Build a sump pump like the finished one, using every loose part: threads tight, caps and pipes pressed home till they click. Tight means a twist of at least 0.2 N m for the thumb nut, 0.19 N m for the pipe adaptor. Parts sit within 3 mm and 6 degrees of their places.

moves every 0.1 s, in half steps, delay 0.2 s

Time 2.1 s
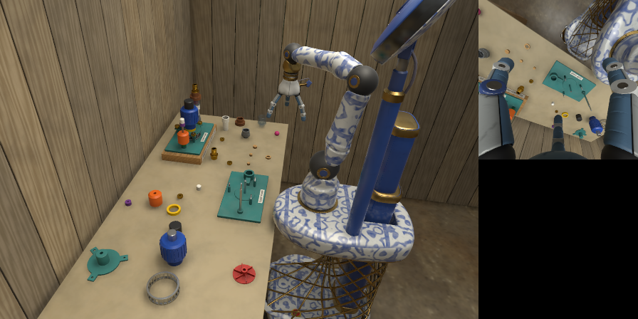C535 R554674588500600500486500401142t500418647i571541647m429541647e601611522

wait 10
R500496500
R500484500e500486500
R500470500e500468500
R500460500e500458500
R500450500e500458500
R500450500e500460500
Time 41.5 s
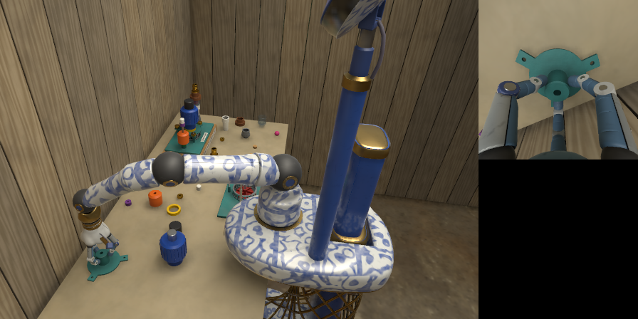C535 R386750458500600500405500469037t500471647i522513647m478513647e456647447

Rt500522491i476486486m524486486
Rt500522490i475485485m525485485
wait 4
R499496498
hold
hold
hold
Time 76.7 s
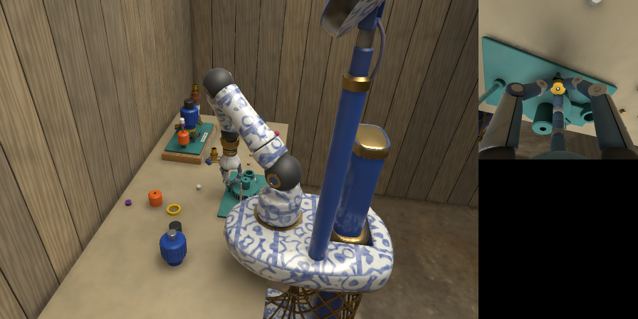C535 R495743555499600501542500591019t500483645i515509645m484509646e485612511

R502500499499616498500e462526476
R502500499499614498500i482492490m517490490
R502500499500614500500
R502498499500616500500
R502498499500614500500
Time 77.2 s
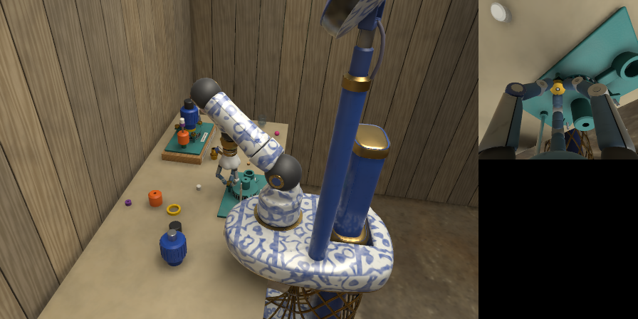C535 R495743556500600500599500514019t500482646i514509645m484508646e476618506

R502500499500614500500e475524482
R502500499500616500500
R500498500500616500500
R500498500500606500500
R500500500500566500500
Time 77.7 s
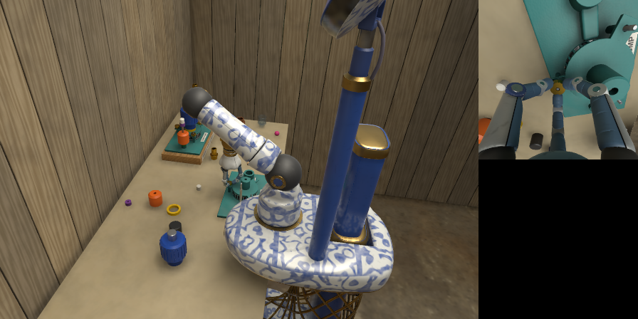C535 R496743555500600500548500412019t500482646i514509645m484508646e470624502

R500500500500524500500
Rt500511495i485493492m515491492
Rt500508496i488494494m512493494
hold
hold
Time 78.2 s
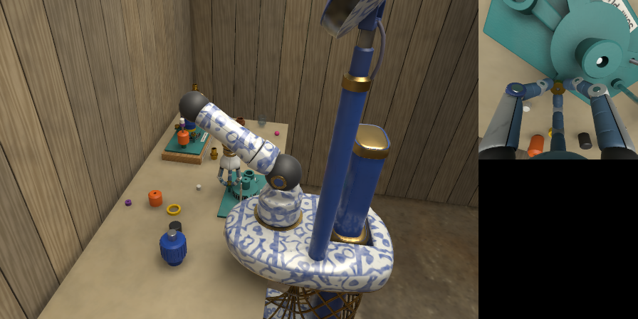C535 R496743555500600500498500400019t500483646i514509646m484509646e468626500

hold
R501500502
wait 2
R500500500500496500500t500504498i494497497m506496497
R500500500500486500500t500499500i500499500m501500500
R500496500500448500500i501500500m499500500e503494501
R500494500500406500500t500499500i501501500m499501500
R502492499500388500500t500498500i501501500m499501500
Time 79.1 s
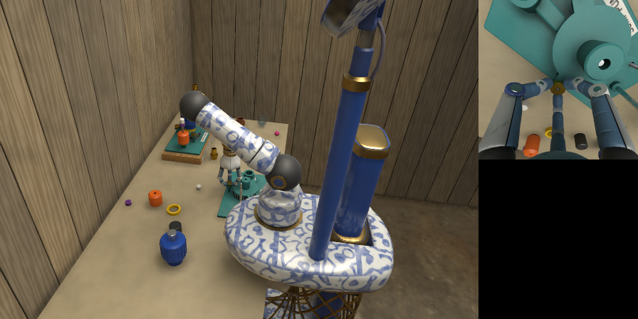C535 R496743555500600500509500400022t500481646i515510646m482509646e468626501

R503492501502386499500t500498500i502501500m499502500
R500494500502384499500i503501500
R500498500500384500500t500498500i503501500m499501500
R500500500500386500500t500498501i503501500m499501500e520482513
R500500500500386500500
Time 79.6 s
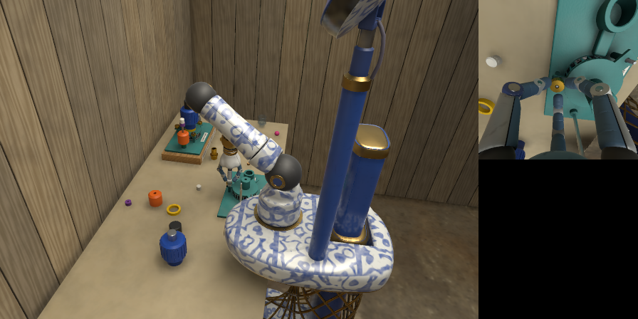C535 R496741555500600501591500459027t500479646i518511646m481511647e473620503

R499500498500386500500
R500498500500386500500
R501498502500386500500
R501498502500384500500
R503500501500386500500
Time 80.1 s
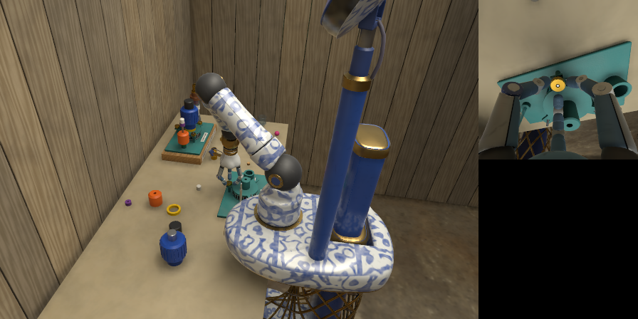C535 R495741555500600501578500562031t500477647i520512646m480512647e480614507

R502500499500386500500
R500500500500386500500t500499500
R500500500500386500500
R500500500500384500500
R500498500500386500500
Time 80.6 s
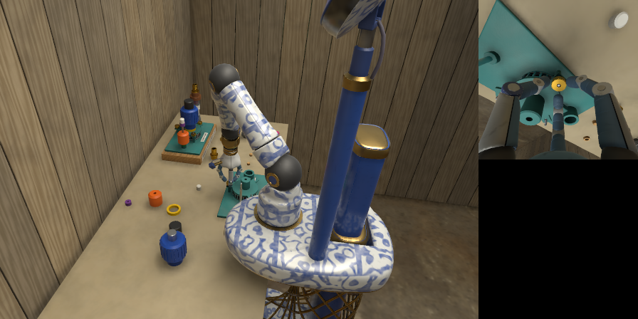C535 R495741555499600501480499598031t500476647i520512646m480512646e491609513

R500498500500386500500e529492513
R500498500500386500500
R499500498500386500500
R500500500500386500500
R501500502500386500500
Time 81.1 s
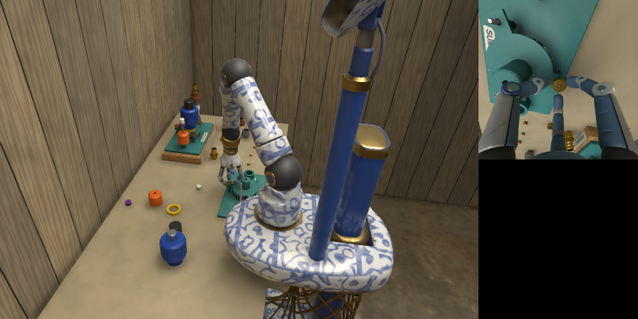C535 R495741555499600500403499526031t500476647i520512646m480512646e500606518

R500500500500386500500
R499498498500388500500
R499500498500388500500
R500504500502386499500
R500506500502386499500
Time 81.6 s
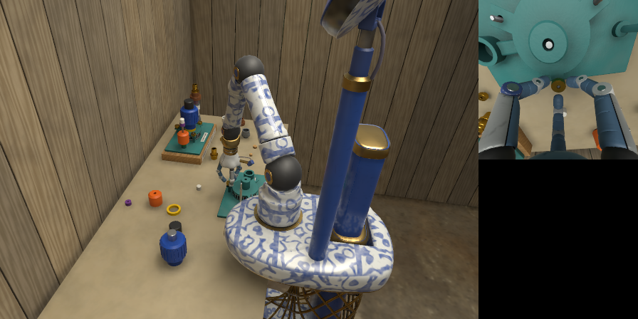C535 R496741554500600499433499426031t500476647i520512646m480512646e510605522

R502508499500388500500
R503508501500394500500e525508518
R501504502500436500500e512504509
R503502501500478500500i505499501
Ri506499502
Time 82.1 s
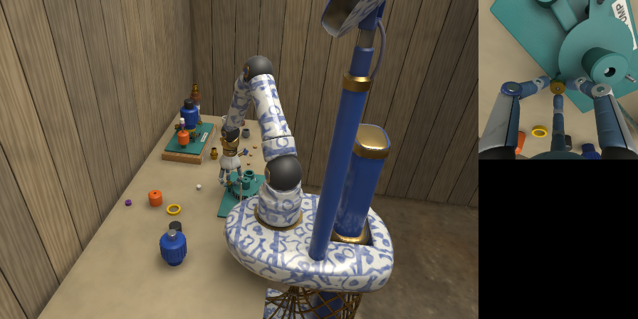C535 R496743555501600500528500404029t500476647i516513645m480512646e517606527

Ri507499502
Rt500503500i503497502m502499500
Rt500505500i499495501m504498500
Rt500505500
Rt500505500i501498500m504497500
Rt500504498i496496497m505497497
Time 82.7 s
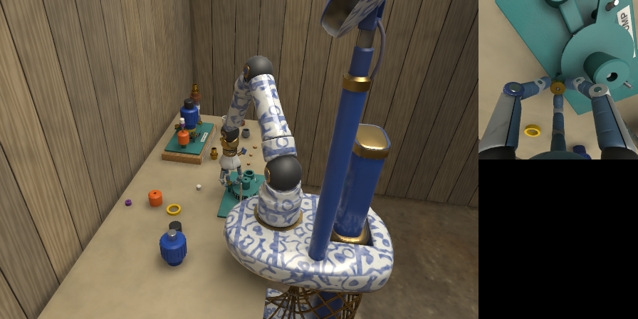C535 R496743555501600500532500405024t500479647i515511647m482511647e517607527

Rt500509495i488492493m512493493
R502502499498510501500t500512493i484489490m516491490
R500500500498550501500t500512494m516491491
R500500500501592502500i485492492m515491492
R498500501501612502500t500510496i487494493m513491493
R498498501500616500500t500511495i484493492m514489492
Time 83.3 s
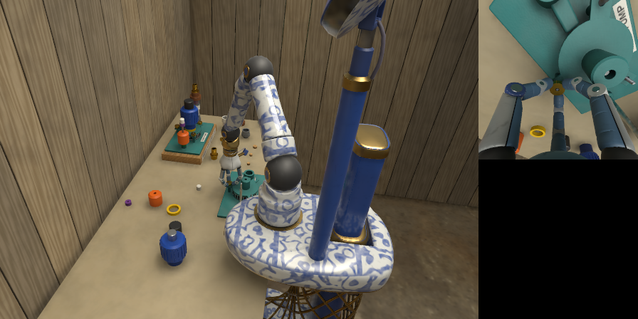C535 R496743555501600499516499401019t500482646i514508646m484511646e517607527

R499500503500616500500t500513494i482491490m516488490
R499500503500616500500i481491488m517487489
R501500502500616500500e461502482
R501500502500616500500m517486489
R502498503500614500500i481491489
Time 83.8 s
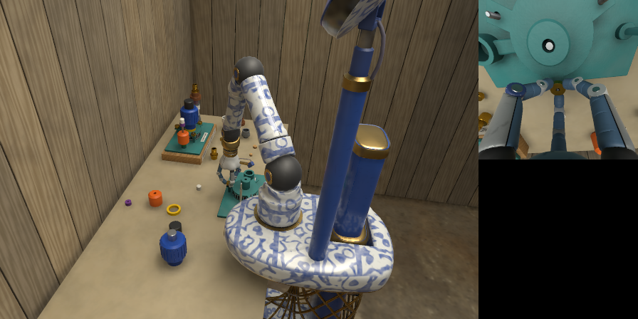C535 R496743554500600500420499440019t500483645i514509646m484511646e509606524

R502498503500614500500
R502500503500614500500
R502500503500616500500
R502500503500616500500
R504500502500614500500
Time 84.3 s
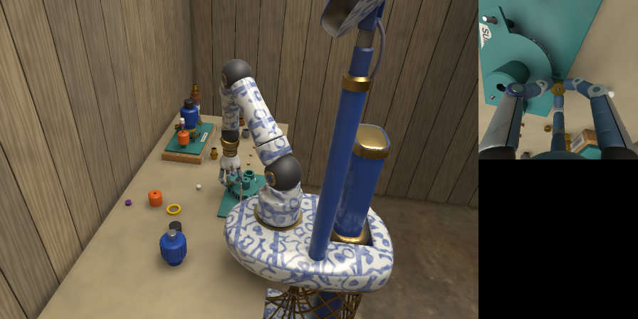C535 R495743554499600500410499544019t500483645i514509646m484510646e499607519

R504500502500614500500e458516477
R506500501500616500500
R506500501500616500500
R504500500499616498500i480490488m517490490
R504500500499616498500
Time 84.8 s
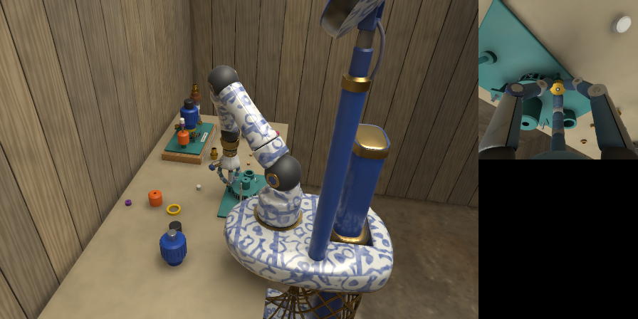C535 R495743555499600501498499600019t500482646i514510646m484509645e489611513

R503500498500616500500
R503500498500616500500
R503498498500614500500
R503498498500614500500
R501500497500616500500e466526479
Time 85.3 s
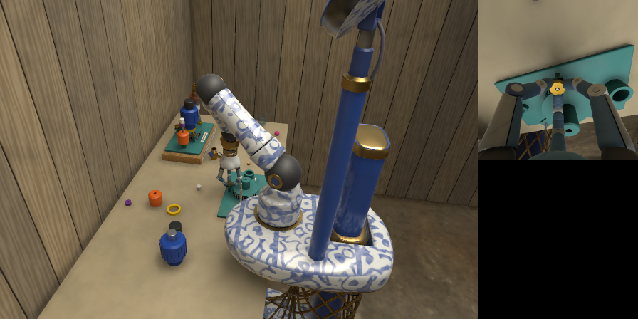C535 R495743556499600501589500546019t500482646i513509646m485509645e480616508

R501500497499616498500t500515493i481491489
R501500497499616498500
R501500497500616500500
R502498499500616500500
R500498500500614500500e483522487
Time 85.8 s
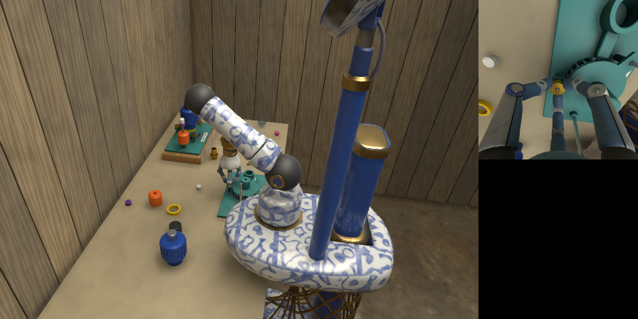C535 R496743555500600500581500442019t500482646i513509645m484508645e472622503

R500500500500606500500
R500500500500566500500
R498498501500524500500
Rt500511495i485491492m515492492
Rt500509495i487492492m513493493
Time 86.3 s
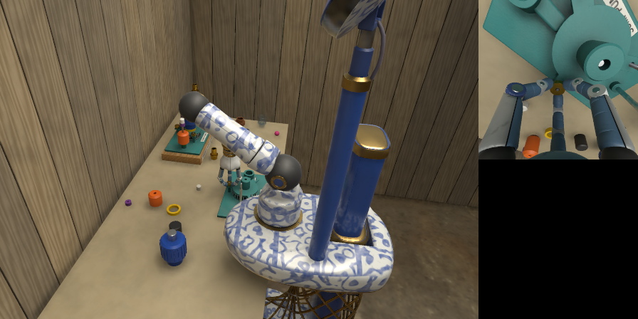C535 R496743555501600500500500400019t500482646i513510646m484509646e468627500

Rt500508496i489494494m511494494
Rt500503499i496498498m504498498
Rt500499500i499500500m499500500
Ri501500500m499500500
R500500500t500498500i501500500m499500500
Rt500498500i501501499m498501500
Rt500497500i502501499m497501500
Rt500498500m498501500
Ri502501500m500500499
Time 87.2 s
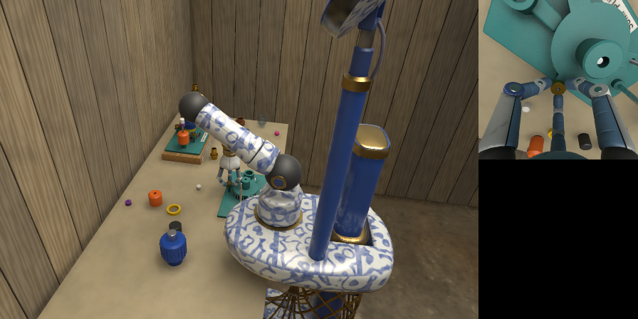C535 R496743555501600500498500400025t500479646i515512646m481511646e468627500

Rt500499500i503501501m500501500
Rt500498501i504500501
R500498500m499501501
R500494500
R502478499
R500460500
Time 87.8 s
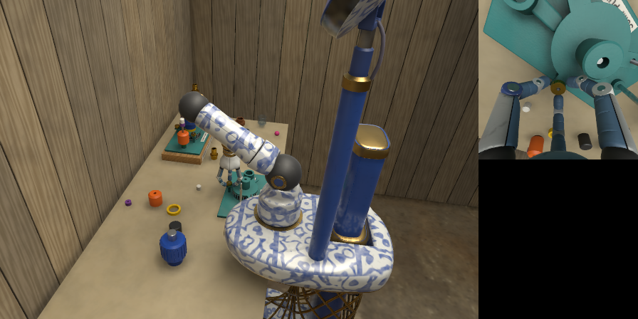C535 R496743555501600500498500400031t500476647i520512646m480512646e468627500

R488452500e500478474
R472454501
R446480500
R423510501
R411526501
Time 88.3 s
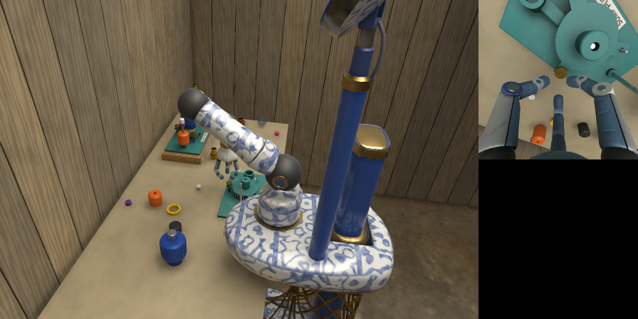C535 R491732555500600500498500400032t500476647i520512647m479512647e468621494

R410528499
R432522497
R457514498
R479506501
hold
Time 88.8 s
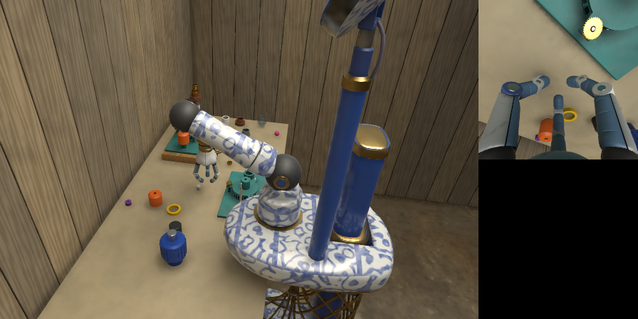C535 R470739555501600500498500400032t500476647i520512647m479512647e462629489

R500500500
hold
hold
B499497500
B496491500
B492485500
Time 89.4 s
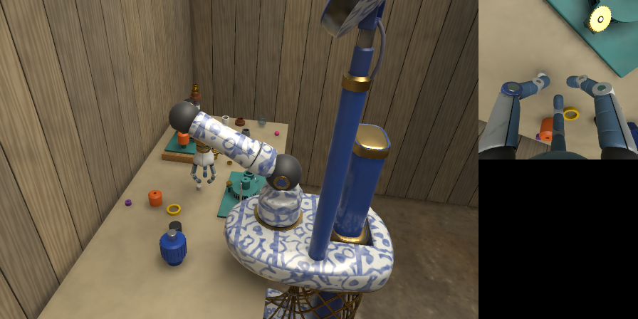C535 R469739555501600500498500400032t500476647i520512647m479512647e462629488

B489479500
B486474500
B484469500
B482465500
B480461500
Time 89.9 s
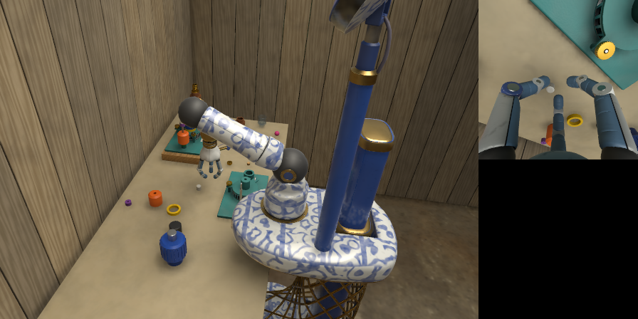C535 R476739565501600500498500400032t500476647i520512647m479512647e468629497

B479459500
B479458500
B479458500
B479459500
B480461500
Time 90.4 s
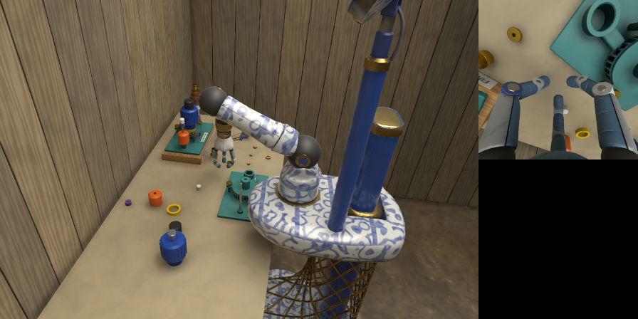C535 R490739585501600500498500400032t500476647i520512647m479512647e482629517

B481464500
B483468500
B486472500
B489477500
B491483500
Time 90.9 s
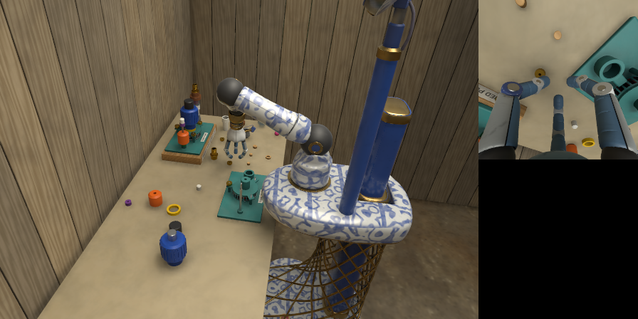C535 R503739603500600500498500400032t500476647i520512647m479512647e495629536

B494490500
B498496500
hold
hold
hold
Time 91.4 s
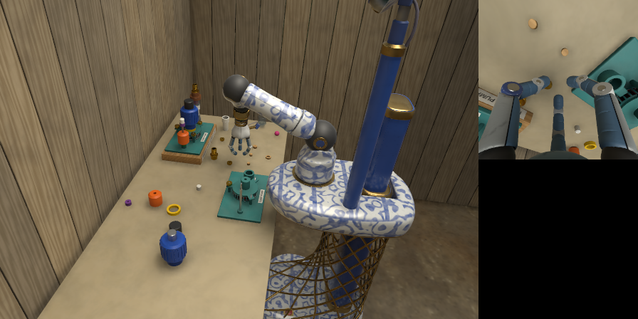C535 R507739609500600500498500400032t500476647i520512647m479512647e500629543

R498484501500486500500t500498500i502501500m498501500
R496472500500470500500t500492500i507504500m493504500
R491482501500446500500
R485502502500424500500m495502500
R483514503500414500500i502501500
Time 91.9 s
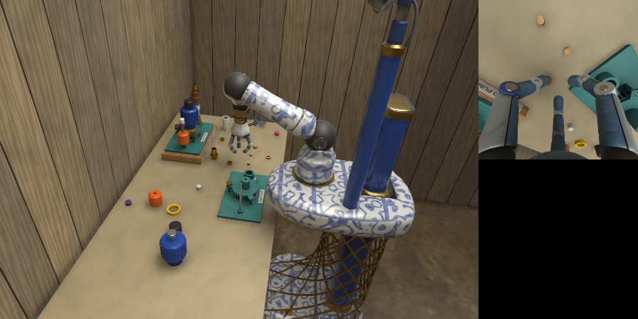C535 R506735609500600500515500401041t500471647i524514647m476514647e501627543

R485518502500412500500
R485520502500410500500
R483522503500410500500e504504518
R483522503500412500500e504504518
R485520502500412500500e508502521
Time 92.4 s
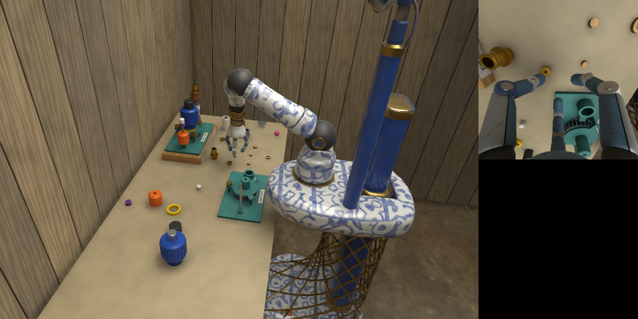C535 R502740611501600500583499445048t500468647i527516647m473516647e504625547

R485520502501410502500e509500523
R487518501501412502500e509500523
R485518502500414500500
R485518502500416500500
R488510500500434500500
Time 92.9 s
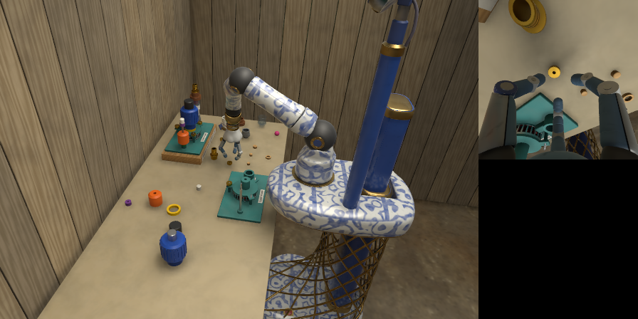C535 R497746611500600501597499526048t500468647i527516647m472516647e505626553

R492498502501456502500
R496492500499478503500
R498492501498492501500
R500494500
hold
